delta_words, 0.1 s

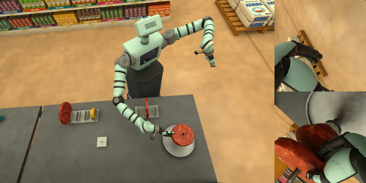R 190 1061 276, 95 -30 -10, 30 95 -6, 16, tips 13 24 104, 21 52 105, 6 53 105. L 515 914 800, 29 80 53, -46 -36 81, 75, tips 13 4 104, 20 -83 106, 5 -83 105. Base. Camera 2051, -6 86 51, 100 6 0

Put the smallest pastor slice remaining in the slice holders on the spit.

R down 11 tipaway 0 close 15t501519493i499492497m498488494 L left 1 away 1t500501500m500500500 B500500500
